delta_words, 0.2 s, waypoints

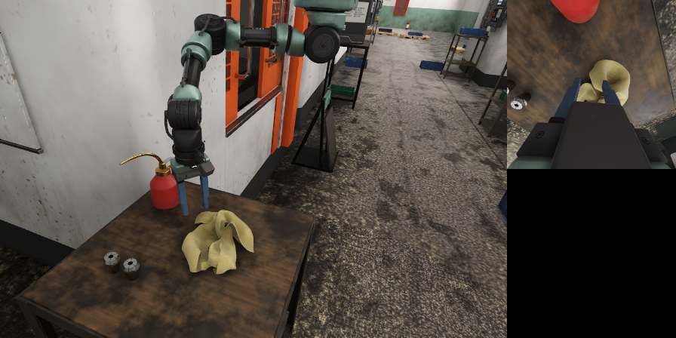R -121 463 589, 4 100 3, 86 -4 51, 42. Camera 1412, 3 51 86, 100 -5 0

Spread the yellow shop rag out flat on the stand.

R down 26 tipaway 0
